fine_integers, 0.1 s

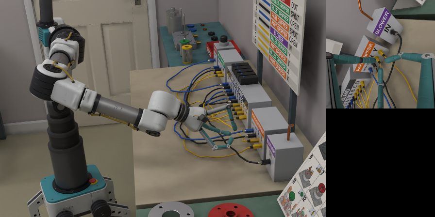R 463 -777 96, 82 -28 -50, -47 17 -86, 28, tips 0 -20 168, 17 10 168, -18 10 167. Base. Camera -253 -1905 877, 33 83 -45, 91 -40 -6
46305,-77708,9555,-13398,18838,-10774,2755,0,-2031,16774,1725,980,16759,-1767,1013,16720,0,0,0

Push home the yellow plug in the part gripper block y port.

46282,-77673,9534,-13405,18832,-10764,2516,0,-1381,17224,1588,933,17215,-1567,913,17220,11,8,2
